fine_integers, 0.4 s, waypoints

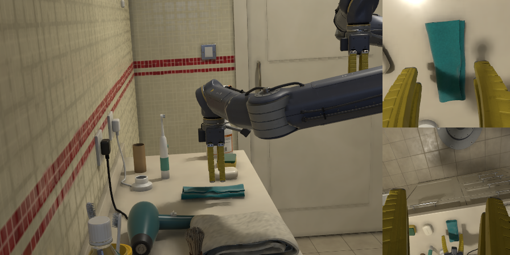R 365 0 305, 0 0 -100, -33 94 0, 110. L 718 209 61, 0 0 -100, -56 83 0, 85. Camera -31 1419 533, 55 -80 -22, -83 -56 -5
36527,-22,30507,5244,-30959,-19,11012,71814,20890,6143,9108,-30044,57,8488

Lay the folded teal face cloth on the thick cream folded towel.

36528,-10,30505,5243,-30964,-29,11020,72812,22017,1576,8969,-30086,61,8452
